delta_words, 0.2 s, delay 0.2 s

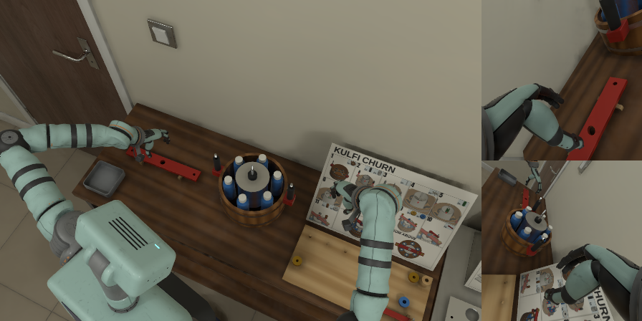R 231 1063 482, 0 100 0, -40 0 92, 40, tips 12 13 105, 17 65 105, 3 65 105. L -325 1228 771, 0 100 -1, -68 0 -74, 64, tips 12 -1 104, 18 -77 105, 3 -77 105. Base. Camera 1352, -3 86 50, 100 4 0

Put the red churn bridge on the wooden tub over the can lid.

R right 0 open 1t500500500m500500500 L left 4 down 55 away 2 ccw 15 open 1t500500500i500500500m500500500 B500500500
